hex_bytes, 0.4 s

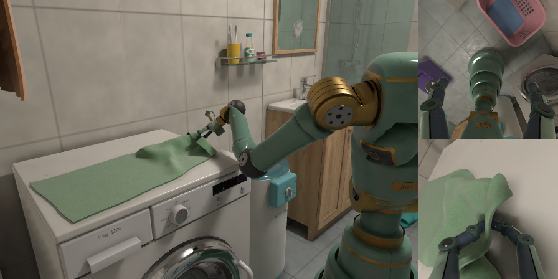R -54 308 987, -81 59 0, 37 51 78, 1, tips 0 -7 95, 0 5 94. L 415 182 324, 0 100 0, -100 0 7, 83, tips 0 50 96, 0 -49 97. Camera 1204, -1 30 95, 100 3 0

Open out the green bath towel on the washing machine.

8148517F07F884B90FFFF800800800800800800800800800800800800000800800800800800800
